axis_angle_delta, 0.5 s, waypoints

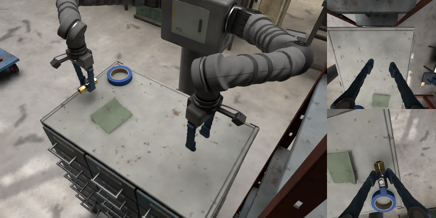R 566 -197 63, 0 0 -100, -8 -100 0, 31. L 611 324 155, 0 -1 -100, 98 -17 0, 50. Camera 1036 476 778, -56 -36 -75, -55 83 1

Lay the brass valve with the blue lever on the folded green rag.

right position: 2.0 10.3 0.8; rotation: 0.04 -0.01 -1.00 4.7; gripper: 2.2
left position: 0.0 0.0 0.0
